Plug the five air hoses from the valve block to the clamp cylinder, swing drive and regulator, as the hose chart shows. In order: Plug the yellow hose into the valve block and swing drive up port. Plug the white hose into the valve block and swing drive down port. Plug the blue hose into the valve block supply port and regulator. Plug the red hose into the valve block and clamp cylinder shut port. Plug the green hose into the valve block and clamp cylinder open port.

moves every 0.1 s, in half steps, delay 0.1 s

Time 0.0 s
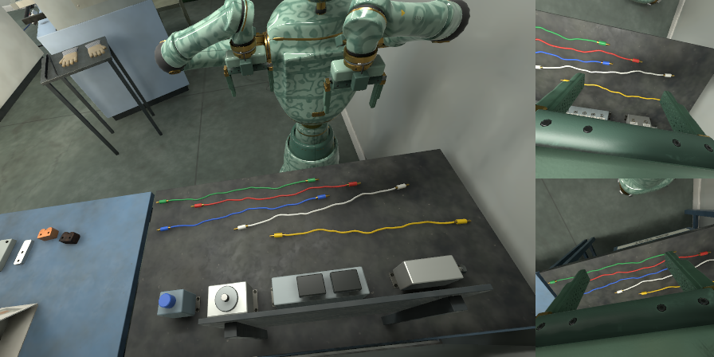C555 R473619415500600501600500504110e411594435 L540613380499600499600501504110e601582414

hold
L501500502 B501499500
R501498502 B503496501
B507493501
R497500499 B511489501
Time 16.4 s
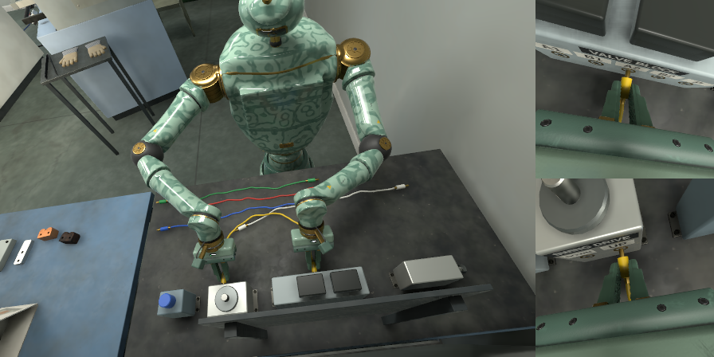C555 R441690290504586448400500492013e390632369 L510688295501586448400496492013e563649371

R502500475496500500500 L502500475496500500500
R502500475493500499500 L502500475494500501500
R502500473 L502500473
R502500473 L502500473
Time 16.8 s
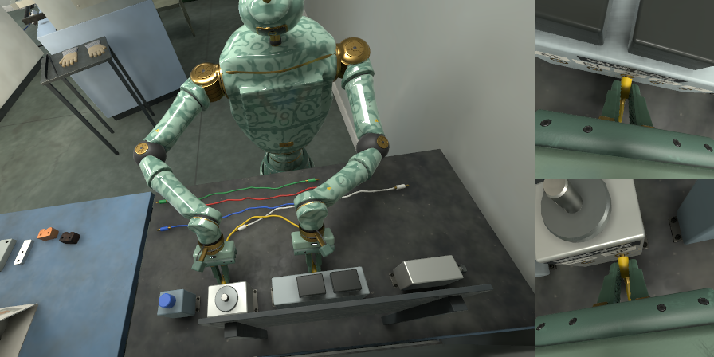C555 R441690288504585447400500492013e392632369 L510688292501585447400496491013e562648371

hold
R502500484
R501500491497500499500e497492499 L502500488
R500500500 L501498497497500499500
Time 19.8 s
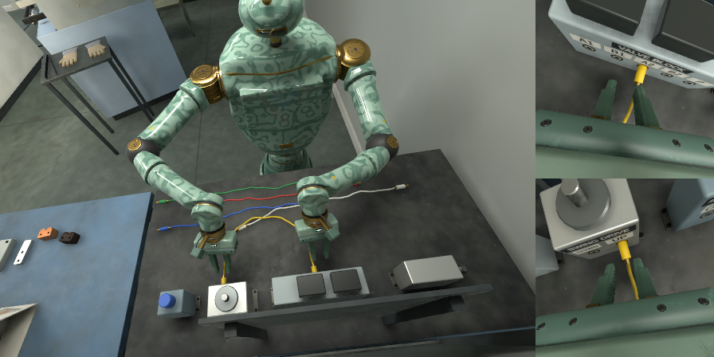C555 R442683296497585447400500506026e389627369 L518681303509585448403496476026e572649373

R514494533502532499500 L562498550504462498500
R514496533500532500500 L563498551503462497500
R512496534500532500500 L563498551501462497500
R512494534500532500500 L563498551502462499500
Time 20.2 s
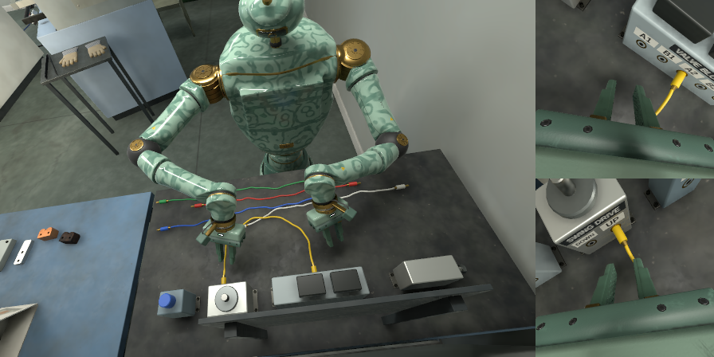C555 R445682302486585449404500526026e391626367 L530680312522585453412497453026e578650375

R513496536503532501500 L563496551502460499500e544472507
R513496536503532501500 L561496552502460499500e548450501
R513498536500532500500 L561498552504460498500e550438500
R512500534500532500500 L563500551504462498500e547434504
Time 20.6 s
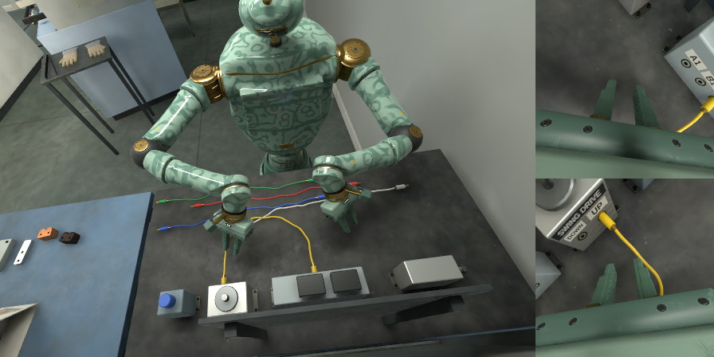C555 R448681310473585455414500551026e398623363 L544680325535585462431496428026e591642377

R512502534502532499500 L564502553504460498500
R515504535502532499500 L562506554504460498500
R513508536502532499500 L559508553502462499500
R513508536500532500500 L559508553502460499500
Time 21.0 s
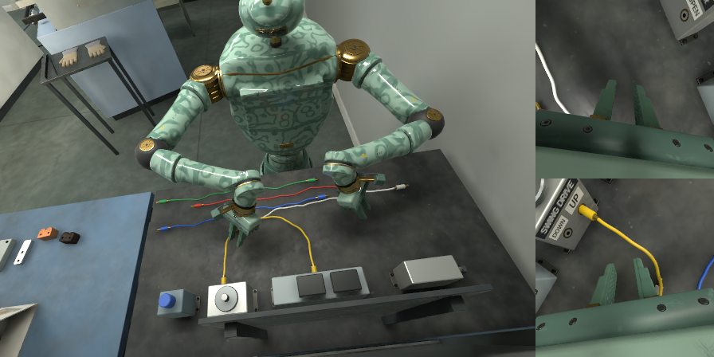C555 R451682318464585462429501570026e405620360 L558681336545586474454498411026e600632380

R514510538501532502500 L558508556502460499500
R516510537502532499500 L558508556502460499500
R515510535502532499500 L560510555504462498500
R513510536502532499500 L560510555504462498500
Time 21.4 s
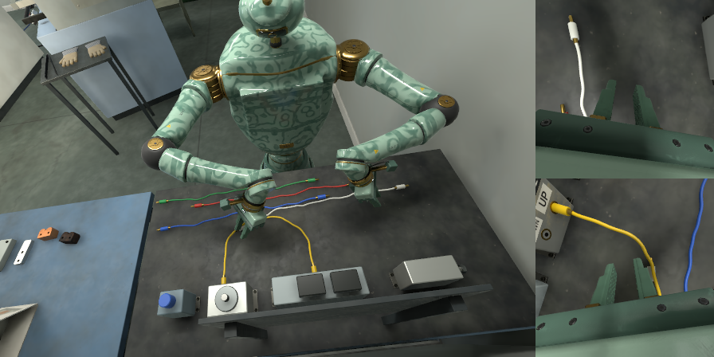C555 R454684325456585472448501585026e412617357 L570683347550586489481498402026e608627386

R514508538500532500500 L558510556502460499500
R516508537500532500500 L553508554502462499500
R513508531502528499500 L548506547502466499500e530496535
R511506526502522499500 L540504537502472499500
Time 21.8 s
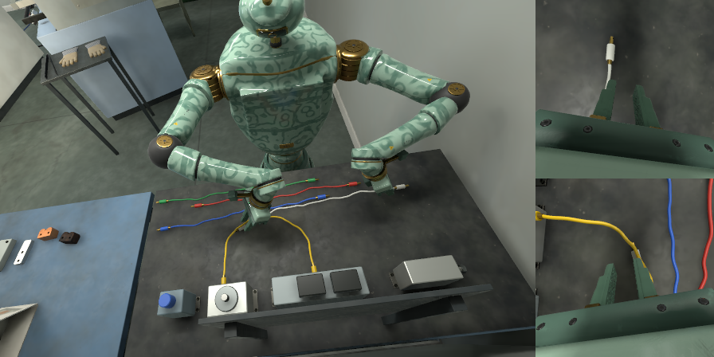C555 R457686333450585483469501595026e419614356 L583685358552585504508500400026e615624394

R508504518502516499500 L527504528502480499500
R505502511500510500500 L516502517500488500500
R501500506 L508500508
hold
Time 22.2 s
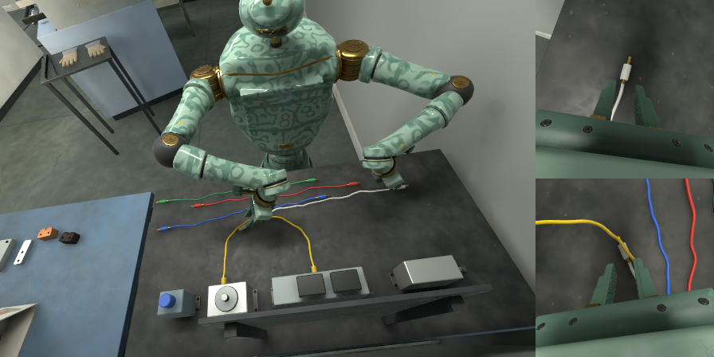C555 R458687336449585489480500598026e421613356 L588686363551586511521500402026e618624398

hold
hold
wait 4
R484500498500498500500
R466500497500492500500
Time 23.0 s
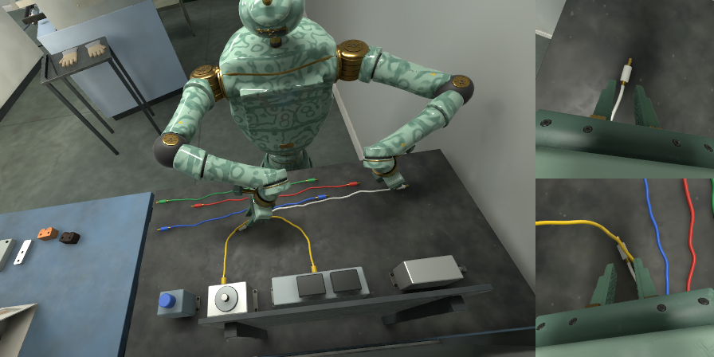C555 R458687336449585489479500598026e421613356 L588686363551586511521500402026e618624398

R439502493500484500500
R418502491500478500500
R411508490500478500500
R418516491500480500500
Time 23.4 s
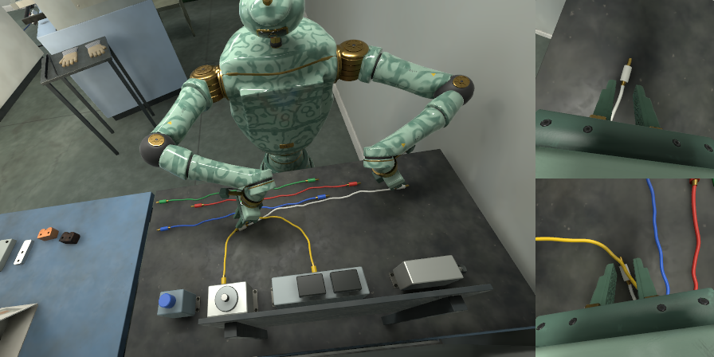C555 R446688335451585484469500595026e408614359 L588686363551586511521500402026e618624398

R440532491498486501500 L501500502
R464542491499492503500 L503502501
R490538491 L507506501500504500500
R509526490500498500500 L510512502500506500500
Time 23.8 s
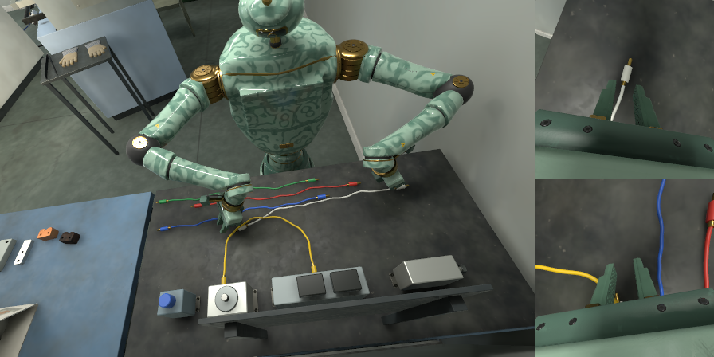C555 R432694333453585478459500591026e395621365 L588686363551585511521500402026e618624398

R524512490 L512516503500508500500
R531504491 L515518505500508500500
R533500495 L517520504500508500500
R532500499 L519520503500506500500
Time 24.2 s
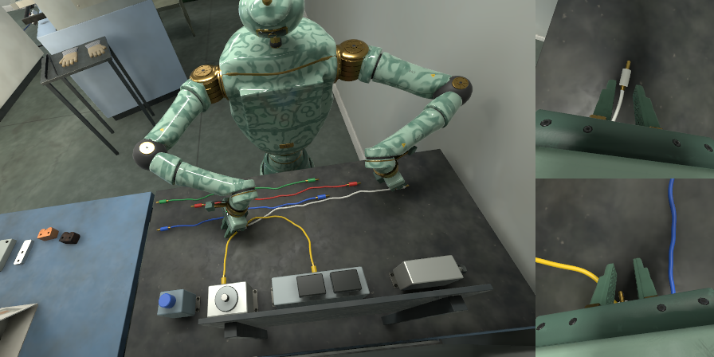C555 R436698331453585478458500591026e399624363 L591690364551585508516500401026e620627401

R530500505 L517520504
R528500510 L515518505500502500500
R527498512 L510516502
R528500514 L505514502
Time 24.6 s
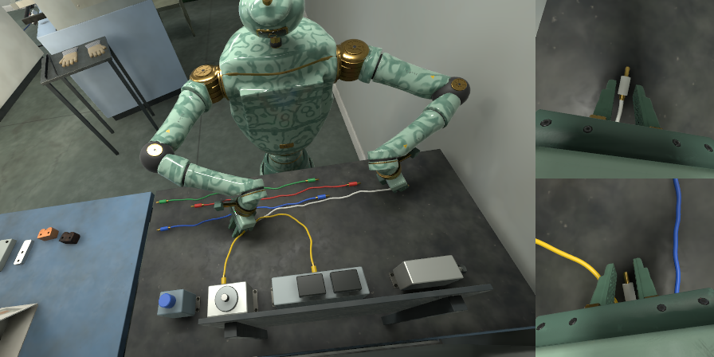C555 R444698331452585478458500591026e406623360 L595695364552585507513500401026e622631404

R528502514 L503512501
R524500511 L501510502
R519498509 L500506500
R511500506 L500504500
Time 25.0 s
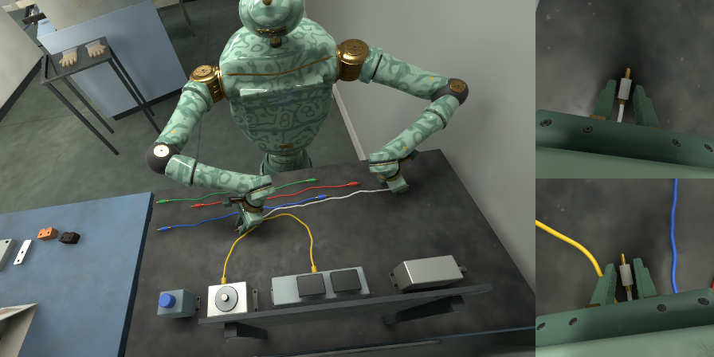C555 R449698334452585478458500591026e411623358 L595697364551585507513500401026e622632404

R506500504
hold
hold
hold
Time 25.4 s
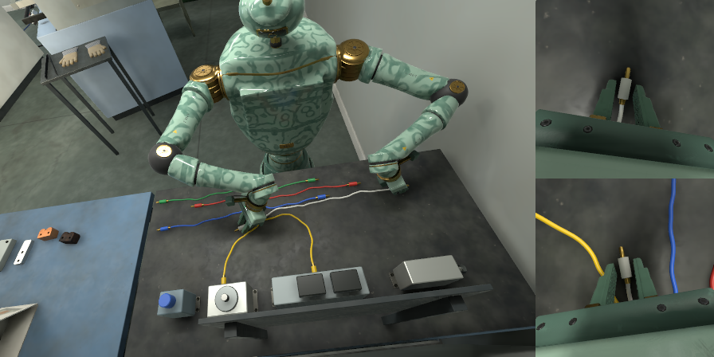C555 R450699334452585478458500591026e412623358 L595698364551585507513500401026e621632404

R501500502500500500494 L498500501500500500494
R501500502500500500474 L498500501500500500474
hold
L501498502
hold
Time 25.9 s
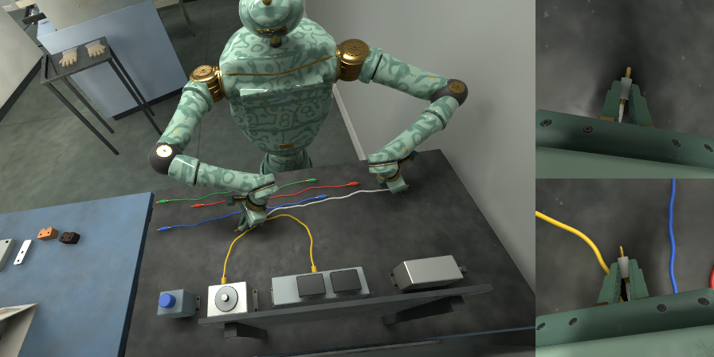C555 R451699334452585478458500591013e412623358 L595698364551585507513500401013e621632404

R500498500
R500490500 L500490500
R500478500 L499480498
R500466496500498500500 L495466489500504500500
R501458487500494500500 L490458476500510500500
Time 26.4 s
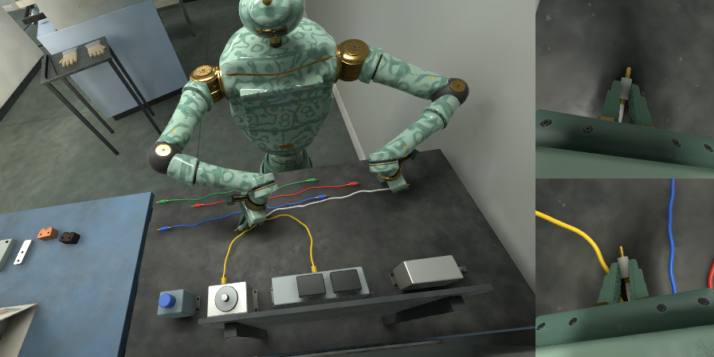C555 R451696334453585478458500591013e411622358 L595696364551585507513500401013e622631404

R501462471500486500500 L481462450498518501500
R503470460500478500500 L472470425498528501500
R503476451498474501500 L466476410496534502500
R503480446498472501500 L462478405494536502500
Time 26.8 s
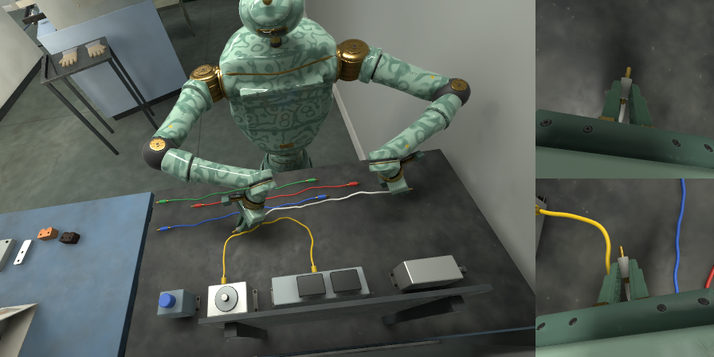C555 R451689329455585474449499586013e410618358 L591688354551586499499500400013e618628399

R505480446497472499500e485518506 L460478402497538503500e464524461
R504480448499472498500e485520506 L459480402497538503500
R501482452499472498500 L453484409494538502500
R504486457497472499500 L442484420494540502500
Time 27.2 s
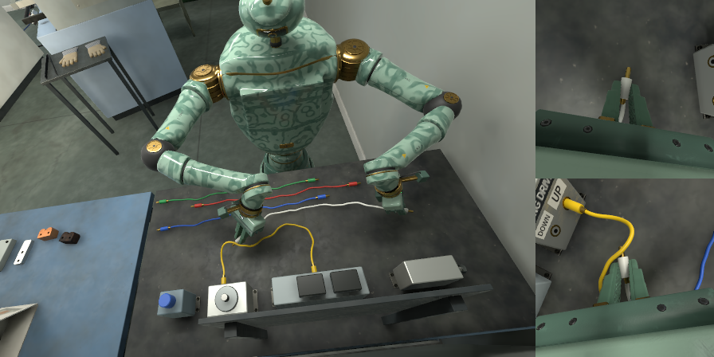C555 R452685317462586465432500573013e407621359 L583683333548587485472498404013e610632390

R503492466498472501500 L427488440494540502500
R500494474498470501500 L410494456495538504500
R498496481497470499500 L399498467495538504500
R498498486499472498500 L395500473494538502500
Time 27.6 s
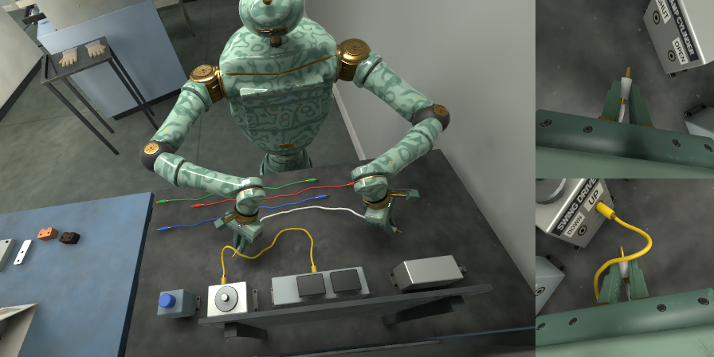C555 R453683309470585457418500557013e404624361 L567681319539587470446495416013e601636382

R500500485500472500500 L393500474495538504500
R500498485500472500500 L393500474497538503500
R500500485499472498500 L393500474497540503500
R498498486499472498500 L394500475495538504500
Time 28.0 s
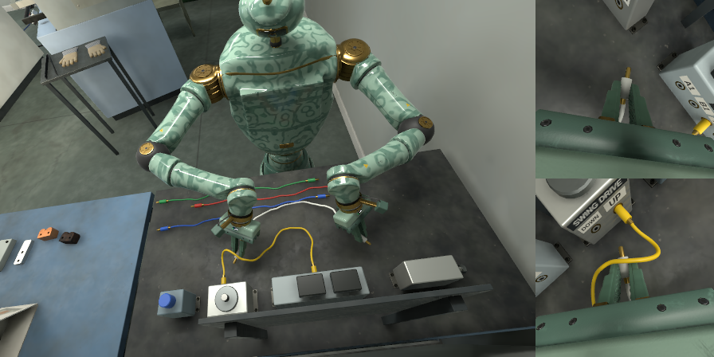C555 R453683305480586452407500538013e399626363 L545681313528587458425492434013e589639376

R498498486497472499500 L392500476495538504500
R501500487497472499500 L392500476497538503500
R500502485500472500500 L394500475497538503500
R499504483500472500500 L396504475495538504500
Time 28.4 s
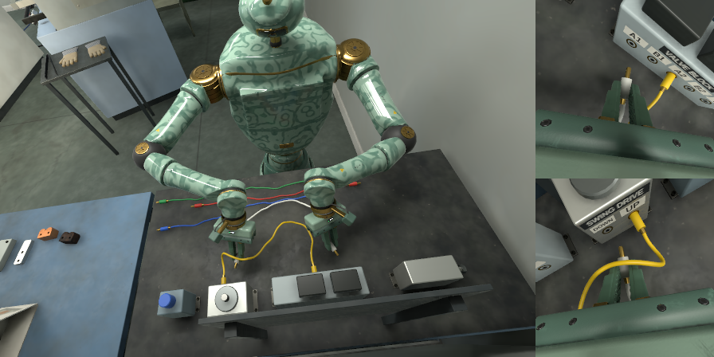C555 R453683302492585448402501518013e395628365 L522681307513586451410490458013e576641371

R500516480499472498500 L408516474495538504500
R502528480499474498500 L424526474495534504500
R504528483498482501500 L449530478497526503500
R502522488498488501500 L472526486497516503500
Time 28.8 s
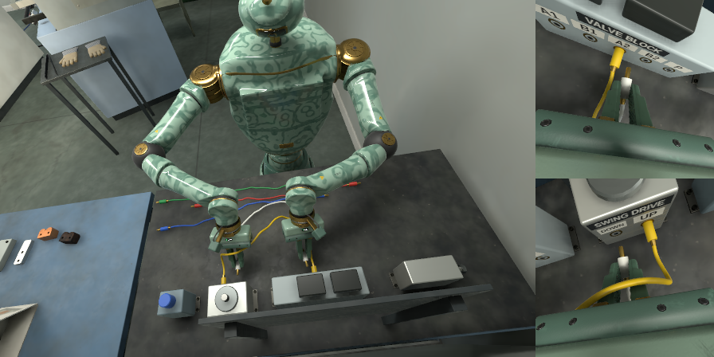C555 R453687297504585448400501495013e393631367 L500685301497585447402487486013e562644369

R502512495 L489514494499508503500
R500504500
hold
hold
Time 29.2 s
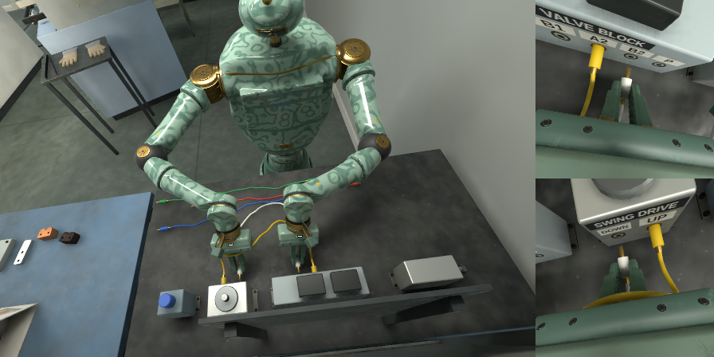C555 R453690296505585448400501492013e393632367 L498688299493585447401486491013e562645369

L500500500
hold
hold
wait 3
R503498492 L501498493
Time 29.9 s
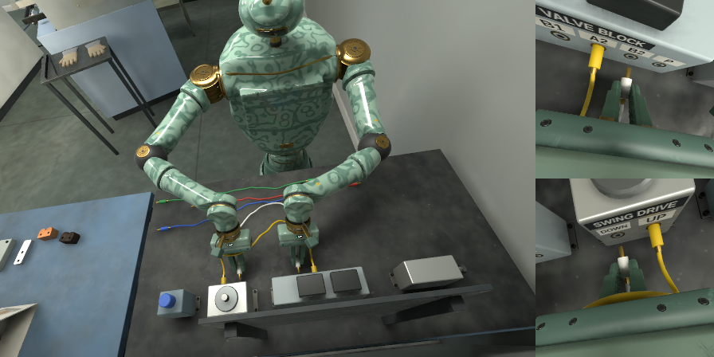C555 R453690296505585448400501492013e393632367 L498688299493585447401486491013e561645369

R504498483502500499500 L503496486
R503500481 L503496486
R503500486 L502498488
R501498491 L500498489
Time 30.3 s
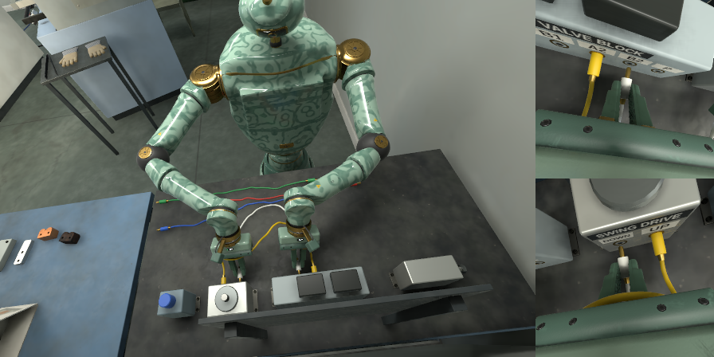C555 R454690293506586449400502492013e395632366 L498688296493585448401486491013e560644369

R501498493 L501498491
R501498491 L503498492498500501500
R502498490 L502498490
R503500486 L501498487
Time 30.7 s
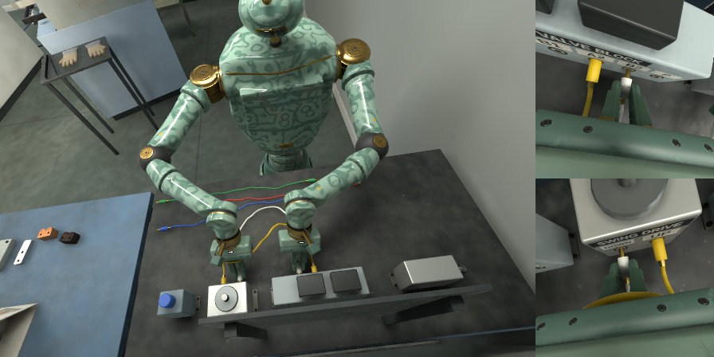C555 R454690291505586449400501492013e396632365 L499688294492584447401486492013e559644369

R502500480497500499500 L500498480497500499500
R502500475496500500500 L502498475
R502500475494500501500 L502498475494500501500
R504500472493498499500 L502500473
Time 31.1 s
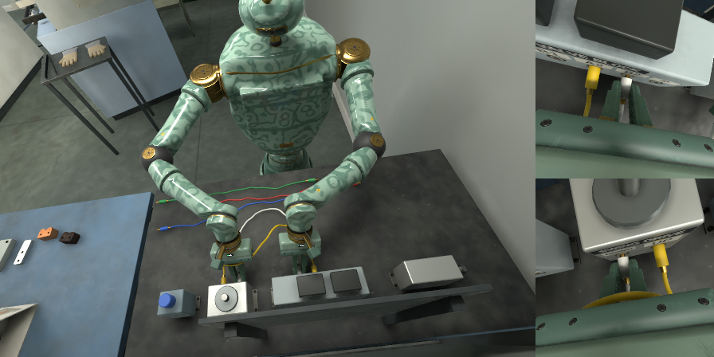C555 R454690289505585448400501492013e398633365 L499688292493585447401486491013e557643369

R504500472 L501500471
hold
L501498482
R502500488497500499500 L500498489
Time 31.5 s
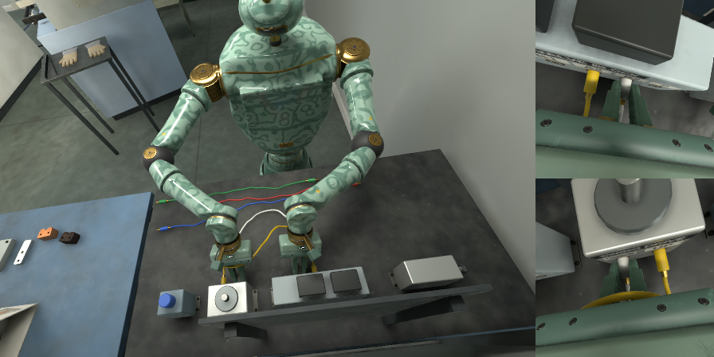C555 R454690288506585447400501491013e399633364 L499688291493584447401486491013e556643369

R501500497 L499498498497500499500
R501500502500500500500 L500498504
R501500506 L499498507500502500500
L499498509
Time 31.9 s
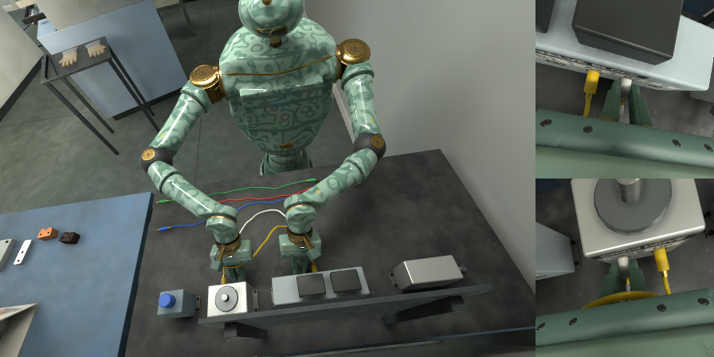C555 R454690288505585448400501492013e398633364 L499688291493584446401487492013e557643368

L499498507501500502500
hold
hold
R499498503500500500500 L499498503500500500500 B500500500
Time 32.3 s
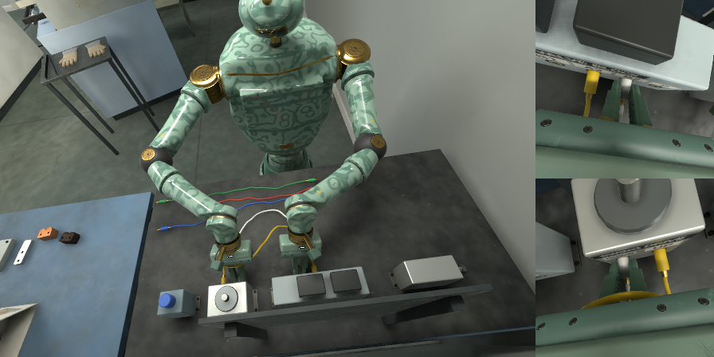C555 R454690288505585447400501492013e398633365 L499688291493584446401486492013e558643369

hold
hold
hold
R502498504500500500513 L502498504500500500513
hold
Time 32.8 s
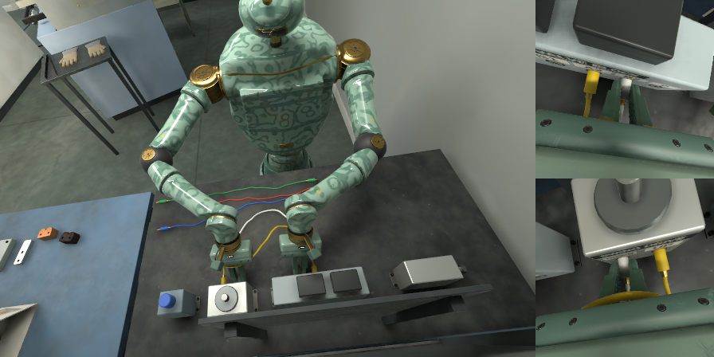C555 R454690288506585447400501492013e398633365 L499688291493584446401486492013e558643369

hold
hold
R499496503 L499498503
R499492507 L499492509
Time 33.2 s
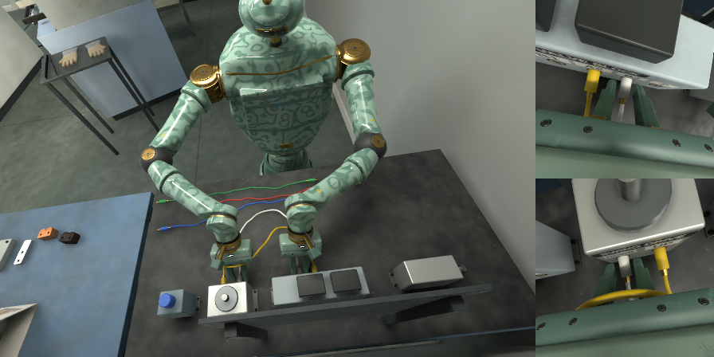C555 R454689288506585447400501492026e398633365 L499688291493584446401486492026e558643369

R499486513502500499500 L501484517502500499500
R496478521 L503478523502498499500
R494472531 L506472530500494500500
R491468541 L513472542502490499500
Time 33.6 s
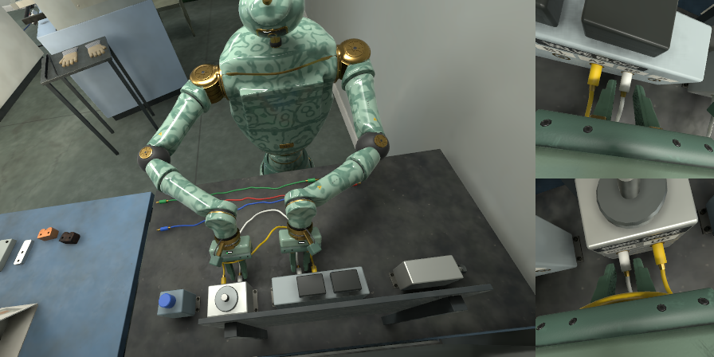C555 R453687291506585448400502492026e395631366 L499685294493584447401486491026e560643368

R487468551 L518474553502484499500
R484472559 L523478560502478499500
R483478563 L525484563503476497500
R482480564 L525488565503474497500
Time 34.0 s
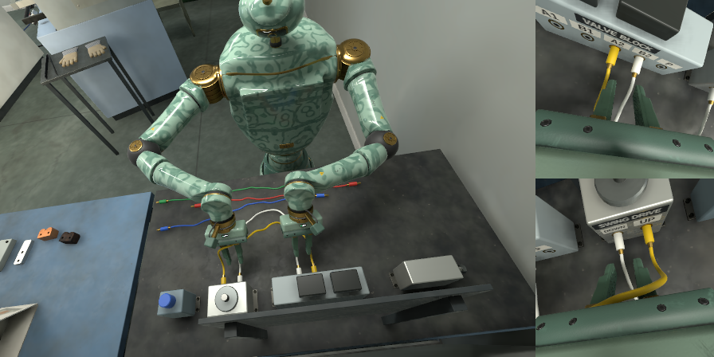C555 R451681301506585448400502492026e388628370 L503679305499585447403486480026e567642369

R483482562 L526488561503474497500
R484484555 L523490555503478497500
R487488542 L519492544503482497500
R491492530 L511494530502488499500
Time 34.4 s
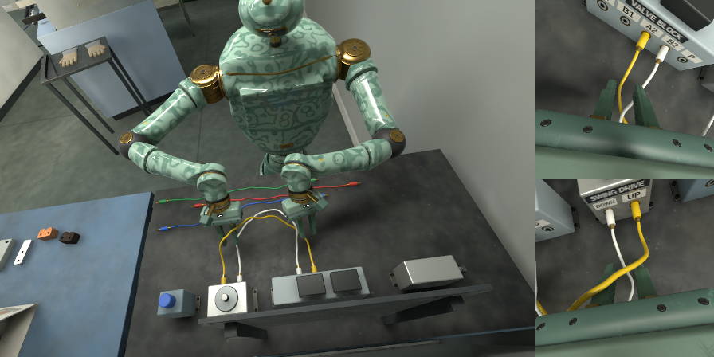C555 R447677315506585448400502492026e379626377 L509677319511585449408488462026e571640369

R494496518 L505496517502492499500
R499498507 L504498509
hold
R501498502
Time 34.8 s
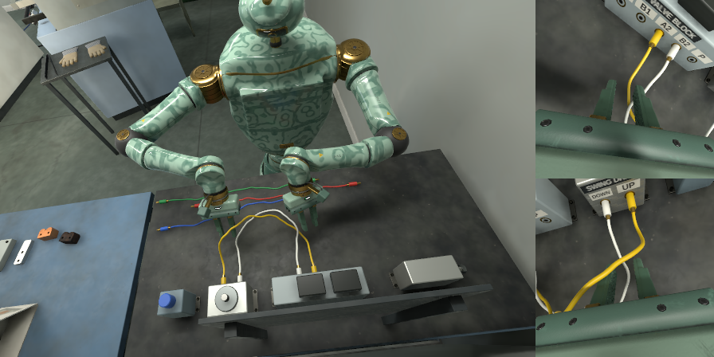C555 R446676319506585448400502492026e378625378 L510676322513586450410489457026e572639369

L500500500
R499498503500502500500 L501500502
R493498505500504500500 L501500506500496500500
R487500510500510500500 L501500513502492499500
R477500516500518500500 L502500521502486499500
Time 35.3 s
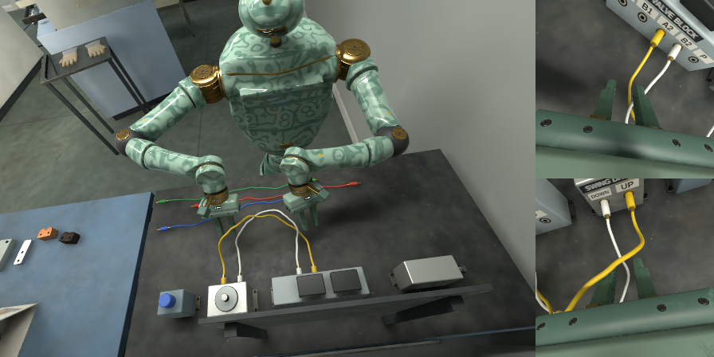C555 R446676319505585448400502493026e378625378 L510677323514586450411489456026e572639369

R466500523500526500500 L503502527501482497500
R458500529500532500500 L505502533501478497500
R454502530500534500500 L506502539501476497500
R453502533501536502500 L506504539502474499500
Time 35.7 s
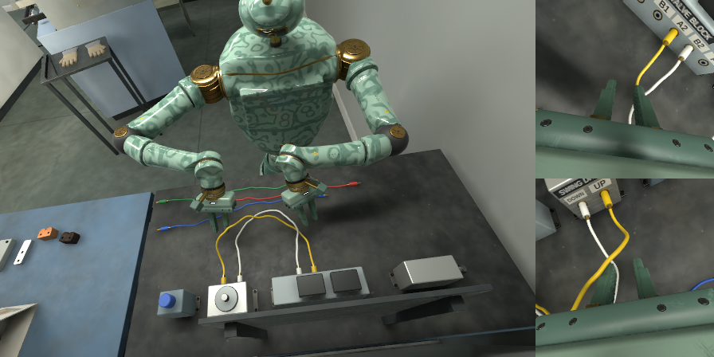C555 R439676324496585448401502511026e375624381 L511677328521586454417491445026e570635368

R451502534501536502500 L506504539504474498500
R450504530501538502500 L506504539503472497500
R448506526503538501500 L505504537503472497500
R448508522502538499500 L506506534504474498500
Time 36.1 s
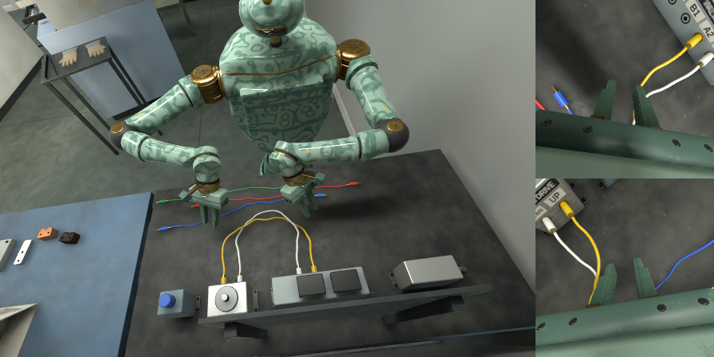C555 R428677330481585451407501538026e372623385 L512678337531586460429492430026e567628366

R448510516500536500500 L505506533504474498500
R444512511501536502500 L505508533503472497500
R443514509503536501500 L504508531501472497500e481482497
R445514508501536502500 L504508531502474499500
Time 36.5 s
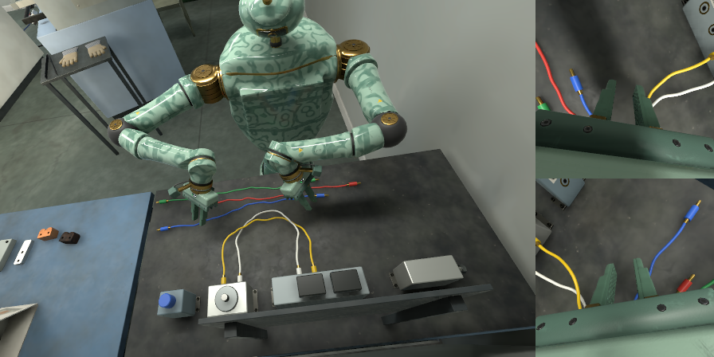C555 R417679334469585458421501562026e370623388 L513680344540586469445495417026e563621365

R445514508501538502500 L504508531504474498500
R447512509500538500500 L504508531503474497500
R446512510500536500500e492494512 L503510532503474497500
R446512510500536500500e495490509 L502510530502474499500
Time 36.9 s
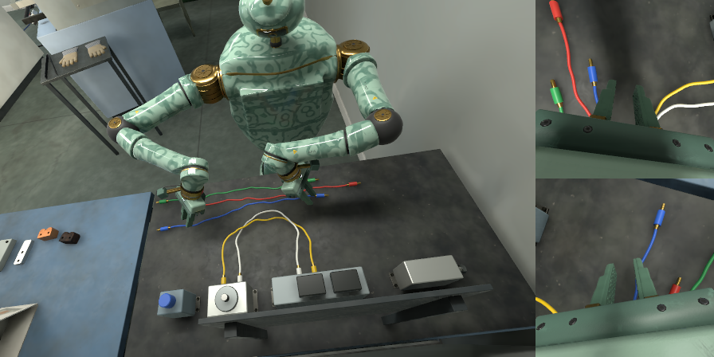C555 R405682336458585469442501581026e368623391 L514682350546586478463497407026e559618365

R447514509501536502500e493498509 L503510532502474499500
R447512509501536502500e495502509 L504508531504474498500
R449512508500534500500 L502506530504476498500
R456510508500530500500 L502506525501478497500
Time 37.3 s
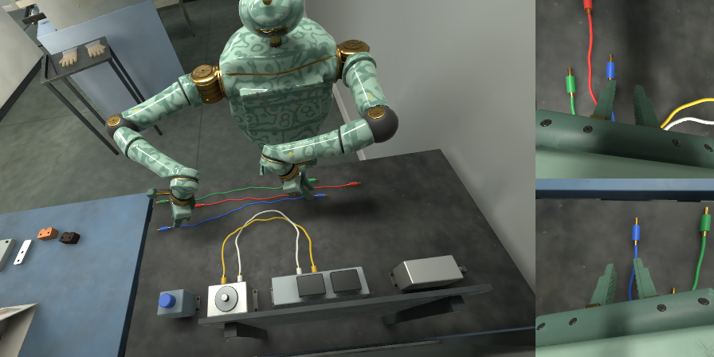C555 R393685338451585482465500594026e366622393 L515685357550586489482499402026e556616365

R466508508500524500500 L502506521502482499500
R478504505500516500500 L502504514502488499500
R486502504500510500500 L501502508500494500500
L500500504
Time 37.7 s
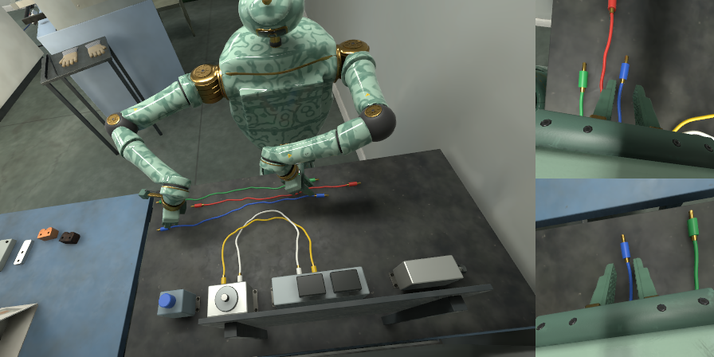C555 R385687339449585491484500599026e366623395 L515686361552585498496500400026e554614365

hold
hold
hold
R495506498 L507508501
R488516497 L515516500
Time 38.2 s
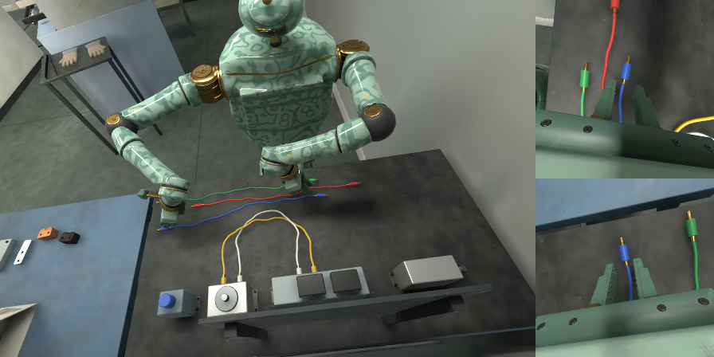C555 R385688339449585492485500599026e366623395 L515686362552585498496500400026e555615365

R480530498 L528530499
R472538496500498500500 L536540498
R475538498 L532540497500502500500e529540503
R483532496 L523534499e523536503
